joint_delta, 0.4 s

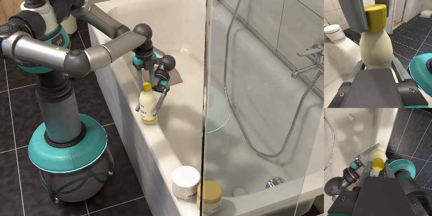R joints 88 8 -90 82 -91 89 -70, 412 60 750, 0 1 -100, -59 -80 0, 36. L joints 27 32 -34 77 105 -70 -85, 413 42 638, 0 -91 -42, -100 0 0, 65. Torso joints 50. Camera 1058 -1075 1727, -35 68 -64, 90 43 -4

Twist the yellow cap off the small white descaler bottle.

R500501495501499495025464 L498500502500501500495490
